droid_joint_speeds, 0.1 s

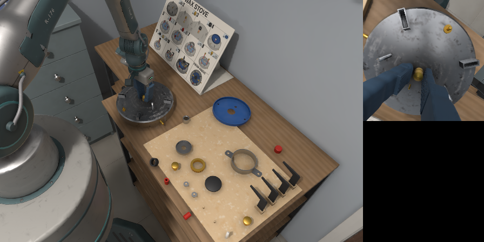R joints -25 63 102 -1 15 19, 498 220 66, 0 0 -100, -13 99 0, 21. Torso joints 395. Camera 70 -460 893, 43 45 -78, 72 -69 -1

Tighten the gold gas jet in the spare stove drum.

[0.04, 0.00, -0.01, 0.29, 0.05, -1.21, 0.76, 0.000]
